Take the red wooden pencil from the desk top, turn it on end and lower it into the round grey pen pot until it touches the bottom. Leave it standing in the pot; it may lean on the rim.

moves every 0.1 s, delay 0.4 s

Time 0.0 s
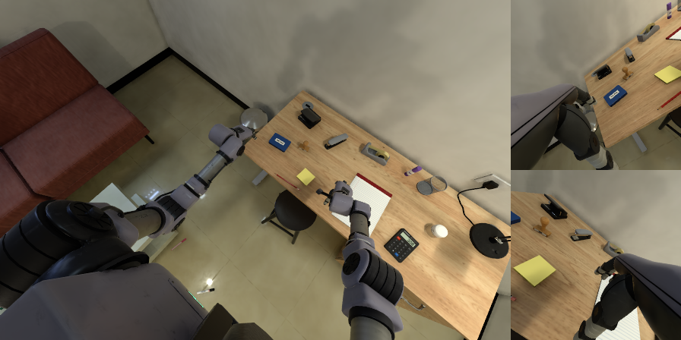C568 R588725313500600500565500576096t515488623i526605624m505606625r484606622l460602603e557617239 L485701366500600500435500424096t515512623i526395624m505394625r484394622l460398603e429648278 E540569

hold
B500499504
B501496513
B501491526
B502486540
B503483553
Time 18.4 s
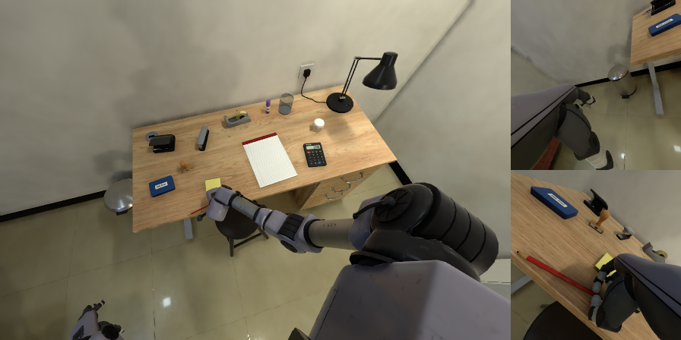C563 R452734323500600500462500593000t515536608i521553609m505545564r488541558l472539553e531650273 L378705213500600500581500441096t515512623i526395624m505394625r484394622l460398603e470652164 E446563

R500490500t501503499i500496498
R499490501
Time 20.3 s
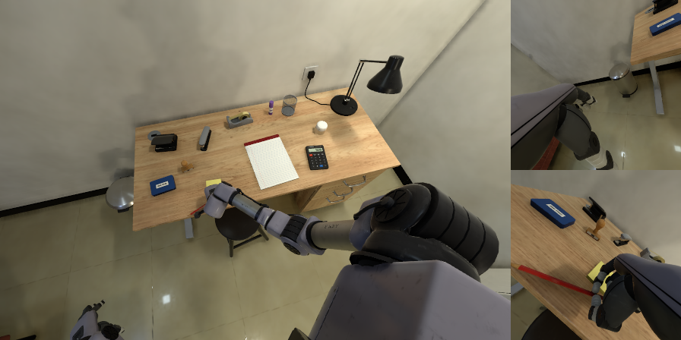C563 R451726324500600500461500592000t515537608i521553609m505545564r488542557l472539553e534650271 L380704211500600500582500443096t515512623i526395624m505394625r484394622l460398603e471651163 E446563

B497433549
B497434549
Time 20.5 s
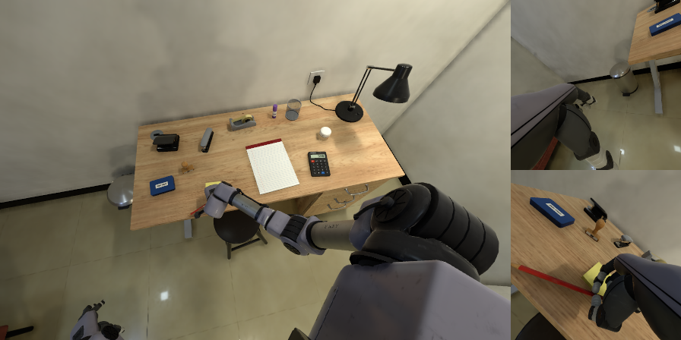C563 R451726328500600500460500592000t515537608i521553609m505545564r488542557l472539553e534650276 L380704216500600500582500443096t515512623i526395624m505394625r484394622l460398603e471651168 E446563

B497439545
B497445540
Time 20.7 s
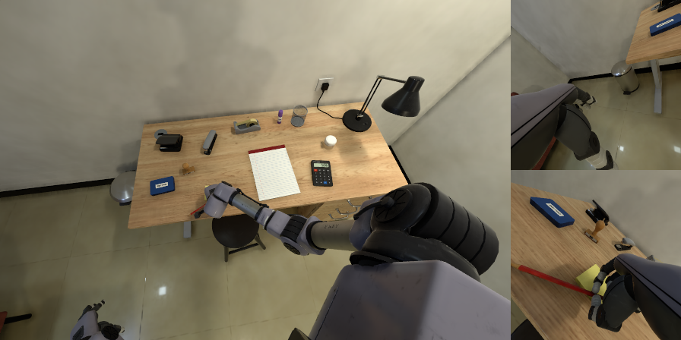C564 R450724326500600500462500592000t515537608i521553609m505545564r488542557l472539553e532649272 L378703215500600500582500442096t515512623i526395624m505394625r484394622l460398603e467650165 E446563

B497453534
B498463527
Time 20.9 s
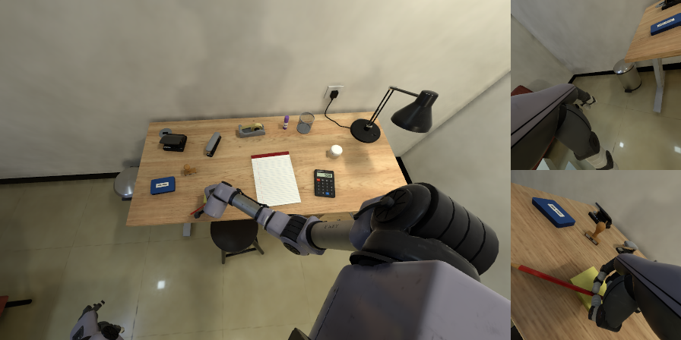C562 R447725330500600500462500593000t515537608i521553609m505545564r488542557l472539553e528649275 L374703219500600500581500442096t515512623i526395624m505394625r484394622l460398603e463650168 E446563

L499500499 B498475519
B499488510
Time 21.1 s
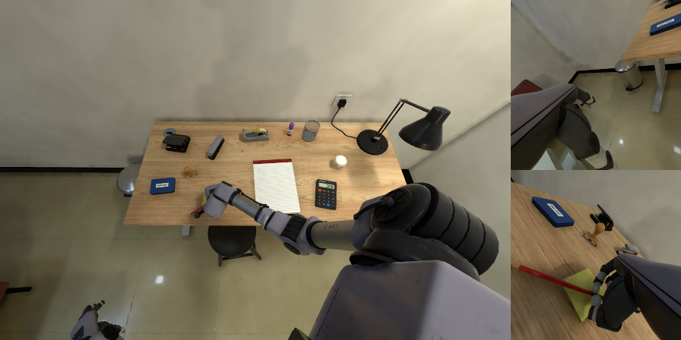C564 R451726324500600500462500592000t515537608i521553609m505545564r488542557l472539553e533650270 L378705212500600500581500442096t515512623i526395624m505394625r484394622l460398603e468651162 E446563

hold
hold
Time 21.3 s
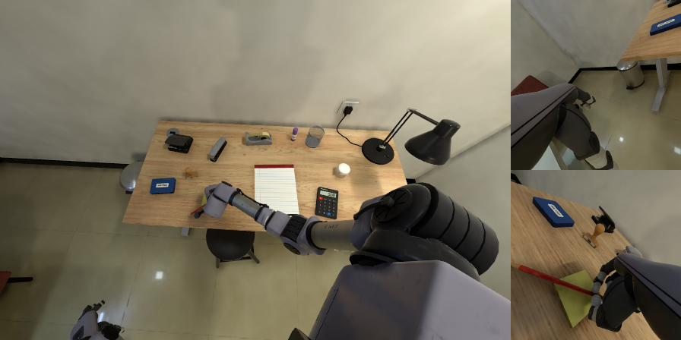C563 R452724326500600500460500592000t515537608i521553609m505545564r488542557l472539553e534648274 L381702213500600500583500444096t515512623i526395624m505394625r484394622l460398603e473649166 E446563

hold
hold
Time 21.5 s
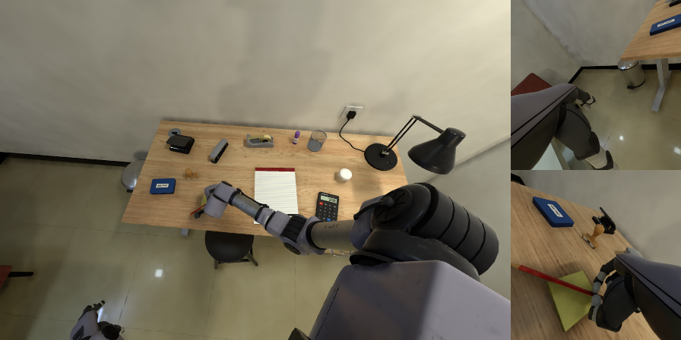C563 R451726324500600500461500592000t515537608i521553609m505545564r488542557l472539553e534651272 L380705212500600500582500443096t515512623i526395624m505394625r484394622l460398603e472652164 E446563

hold
hold
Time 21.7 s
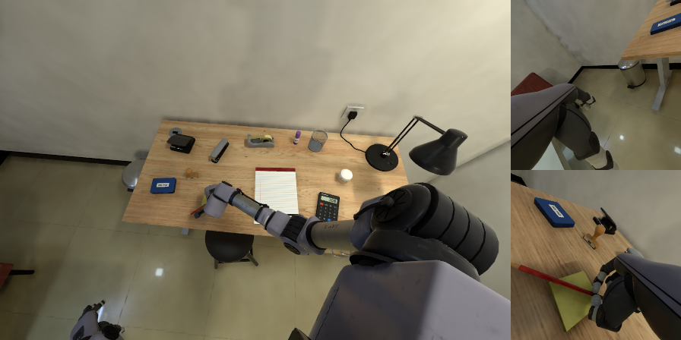C563 R451726324500600500461500592000t515537608i521553609m505545564r488542557l472539553e534651272 L379705212500600500582500442096t515512623i526395624m505394625r484394622l460398603e472652164 E446563

R500498500
R501491501
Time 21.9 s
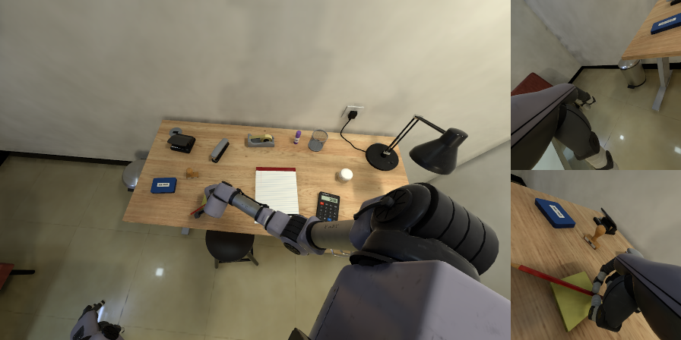C563 R449727324500600500462500593000t515537608i521553609m505545564r488542557l472539553e532651272 L376705213500600500581500441096t515512623i526395624m505394625r484394622l460398603e468652164 E446563

R503482503501500499500
R505478504
R508479506501500498500
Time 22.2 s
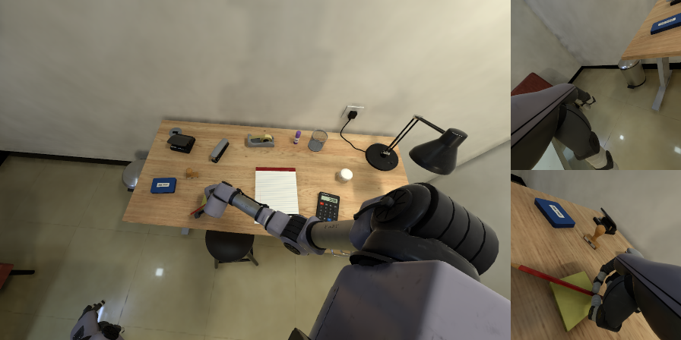C563 R451726324500600500461500592000t515537608i521553609m505545564r488542557l472539553e534651272 L379705212500600500582500442096t515512623i526395624m505394625r484394622l460398603e472652164 E446563

R512479508502499497500
R514479511503499496500
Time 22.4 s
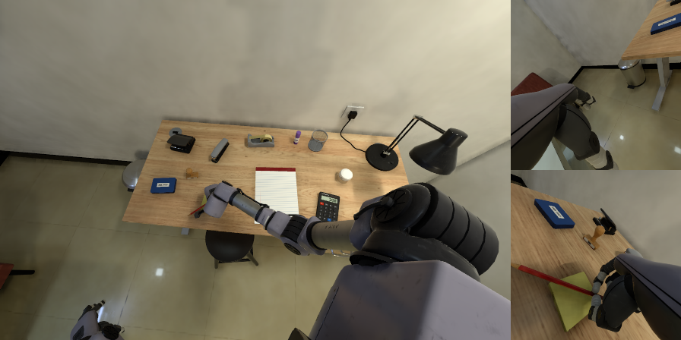C563 R451726324500600500461500592000t515537608i521553609m505545564r488542557l472539553e535651272 L379705212500600500582500442096t515512623i526395624m505394625r484394622l460398603e472652164 E446563

R516480515503500496500
R518481517503500495500
